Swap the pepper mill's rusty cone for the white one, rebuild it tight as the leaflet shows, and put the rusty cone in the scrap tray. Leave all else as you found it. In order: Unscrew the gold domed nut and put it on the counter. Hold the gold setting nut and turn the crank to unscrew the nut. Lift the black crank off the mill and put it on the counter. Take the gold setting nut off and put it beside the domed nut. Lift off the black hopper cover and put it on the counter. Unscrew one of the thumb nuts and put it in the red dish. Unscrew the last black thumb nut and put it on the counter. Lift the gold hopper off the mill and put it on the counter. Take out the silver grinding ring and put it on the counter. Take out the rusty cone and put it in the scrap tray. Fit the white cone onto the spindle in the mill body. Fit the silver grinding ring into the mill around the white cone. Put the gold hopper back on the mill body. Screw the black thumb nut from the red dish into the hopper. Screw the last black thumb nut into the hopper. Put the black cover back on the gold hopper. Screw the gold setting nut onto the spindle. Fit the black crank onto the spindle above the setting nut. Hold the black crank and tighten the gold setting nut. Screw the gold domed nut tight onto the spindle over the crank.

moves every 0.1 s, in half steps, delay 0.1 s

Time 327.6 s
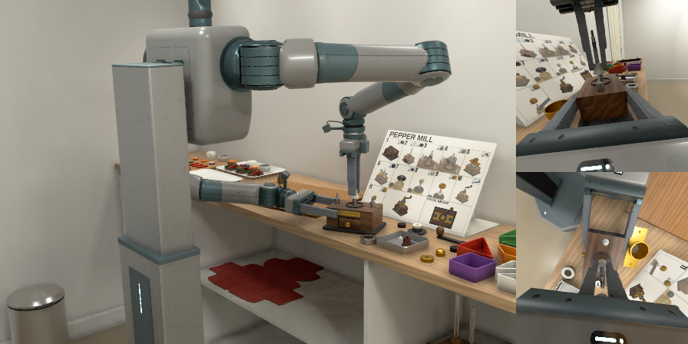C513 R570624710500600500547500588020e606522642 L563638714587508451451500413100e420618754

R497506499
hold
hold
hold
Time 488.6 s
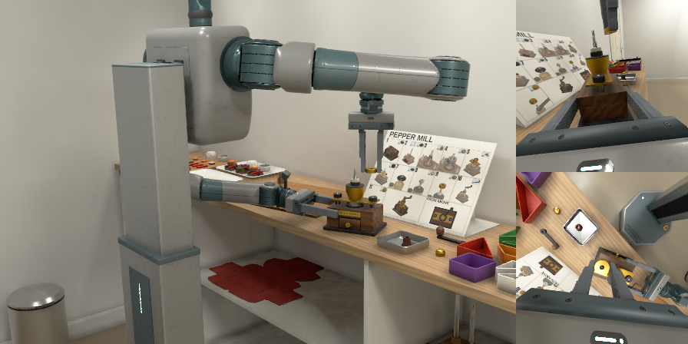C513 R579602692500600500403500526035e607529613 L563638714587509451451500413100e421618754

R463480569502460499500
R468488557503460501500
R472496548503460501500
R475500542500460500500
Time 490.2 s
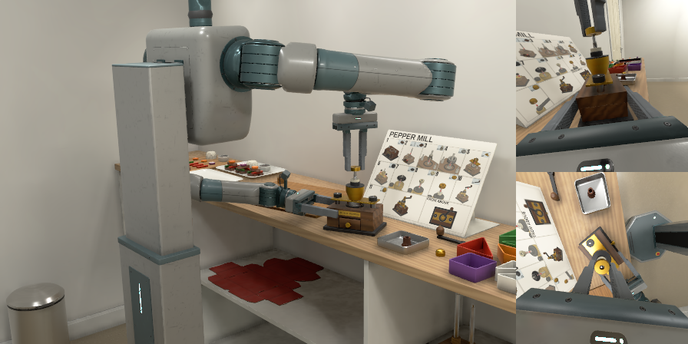C513 R571605709500600500403500476035e607531633 L563638714587508451451500413100e421618754

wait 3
R499498498
hold
hold
R499502498
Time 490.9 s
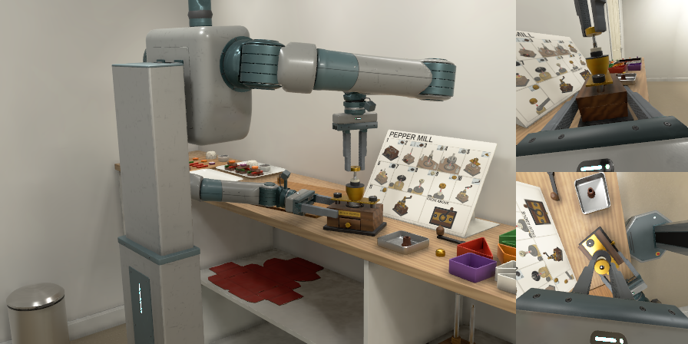C513 R571605709500600500403500476035e607531633 L563638714587509451451500413100e421617754

R499504498
R500508500
R500510500
R500512500
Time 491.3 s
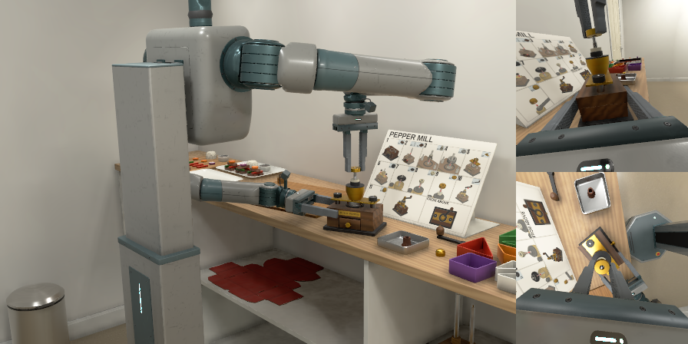C513 R571606709500600500403500476035e607532632 L563638714587509451451500413100e421618754

R498512501
R498510501
R497508499
R497506499
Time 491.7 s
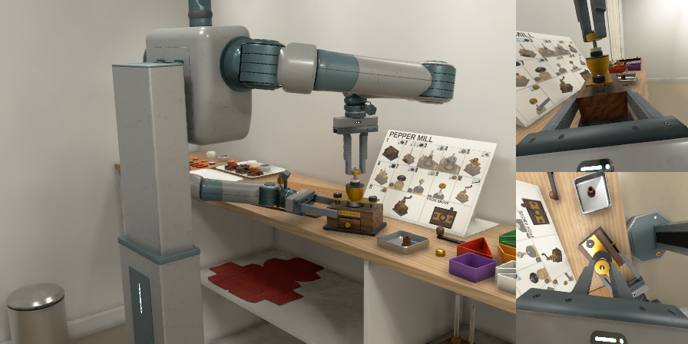C513 R571608709500600500403500476035e606533633 L563638714587509451451500413100e421618754

R497504499
R497504499
R499506498
hold
R499506498
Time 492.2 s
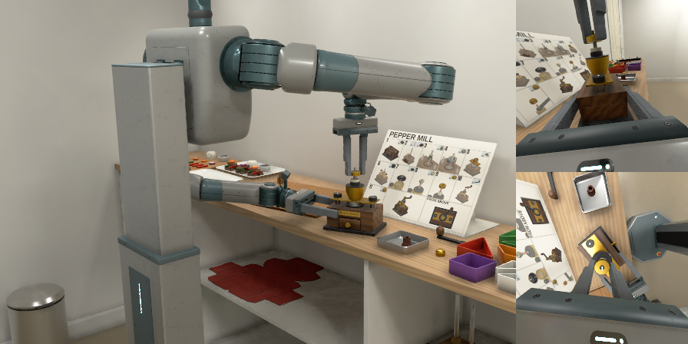C513 R571609709500600500403500476035e606534633 L563638714587509451451500413100e421618754

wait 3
R499502498500504500500
R498502497500528500500
R498504497500558500500
R498504497500580500500e498508501
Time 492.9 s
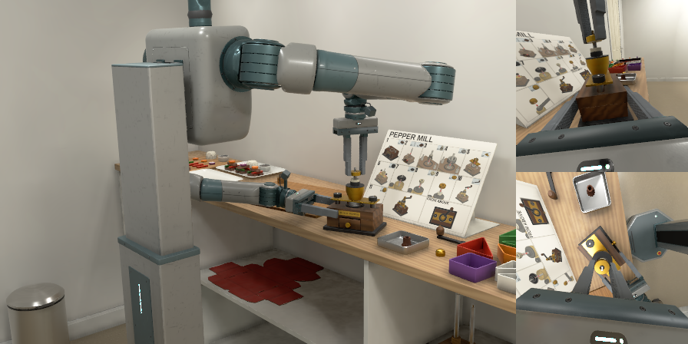C513 R571609709500600500402500479035e606534632 L563638714587509451451500413100e421618754

R498504497499592498500
R498504497500596500500
R499504498500598500500
R499502498500598500500
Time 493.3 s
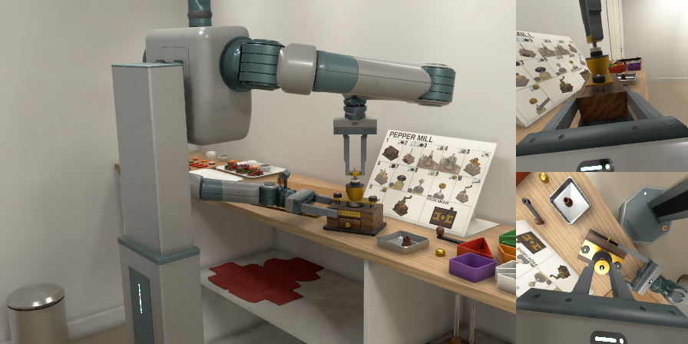C513 R571609709500600500401500517035e606535632 L563638714587509451451500413100e421618755

R499502498498598501500
R499502498498596501500
R499502498498598501500
R499504498500598500500
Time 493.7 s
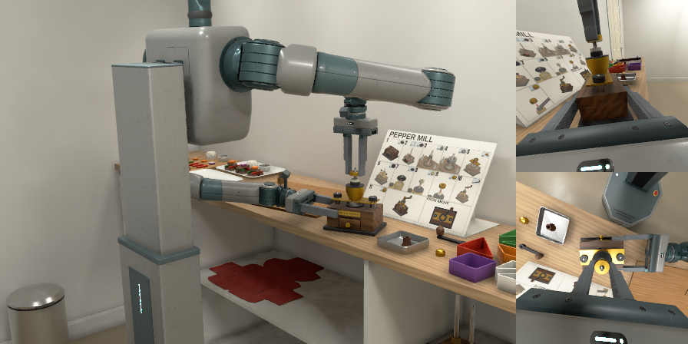C513 R571609709500600501423499564035e606537632 L563638714587509451451500413100e421617755

R499504498499598498500
R498504497499598498500
R498504497500598500500
R498504497500598500500e498514501
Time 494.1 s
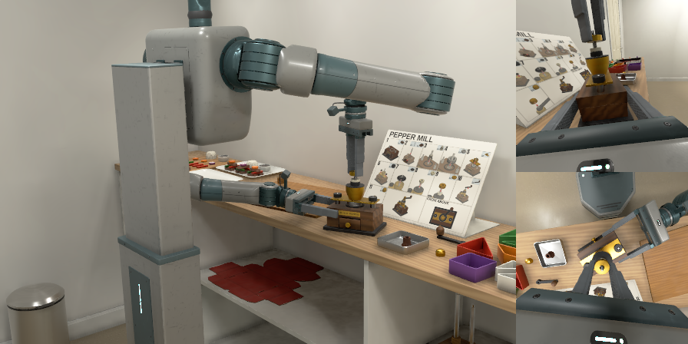C513 R571609709500600500472500596035e605540632 L563638714587509451451500413100e421617755

R498504497498592501500e498512501
R499504498498568501500
R499504498
hold
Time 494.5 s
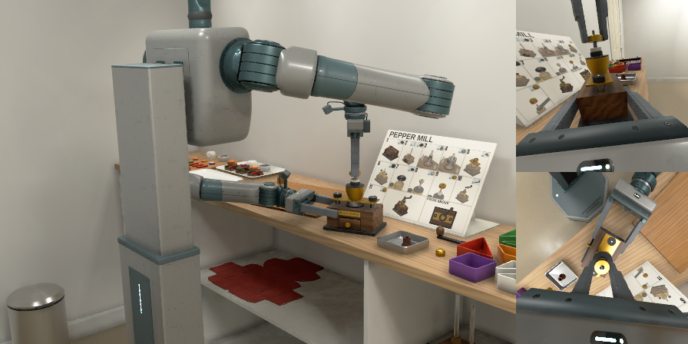C513 R571609709500600501520499598035e605542631 L563638714587509451451500413100e421618755

hold
hold
hold
R499502498
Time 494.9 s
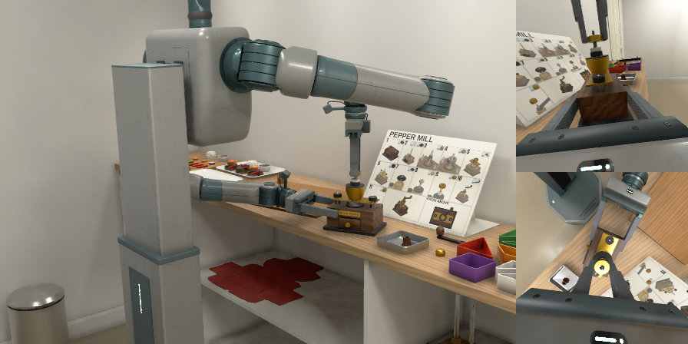C513 R571609709500600501527500596035e605542631 L563638714587509451451500413100e421618755

R499500498
R499498498
R497496499
hold
R497496499
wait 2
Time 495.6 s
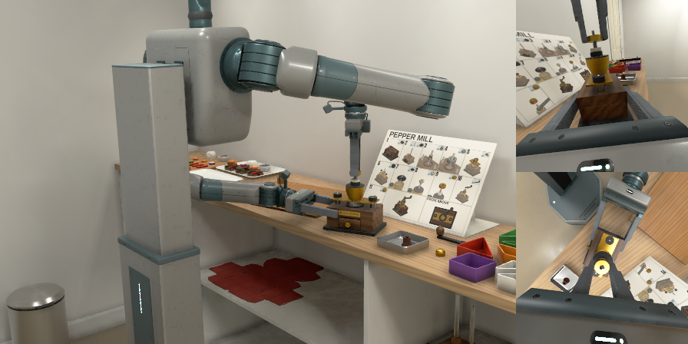C513 R571608709500600500527500596035e605542631 L563638714587509451451500413100e421618755

hold
R498496501
hold
hold
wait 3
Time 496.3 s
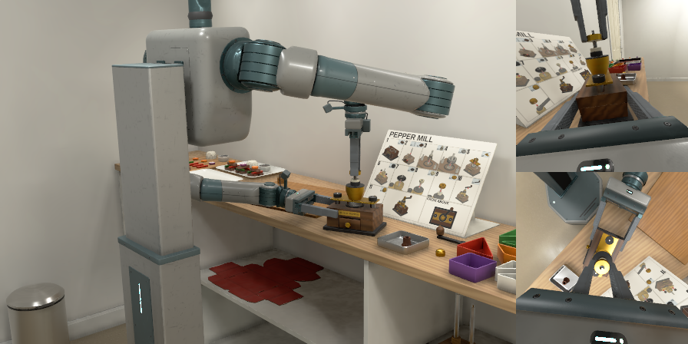C513 R571608709500600500527500596035e605542632 L563638714587509451451500413100e421618755

hold
hold
hold
hold
hold
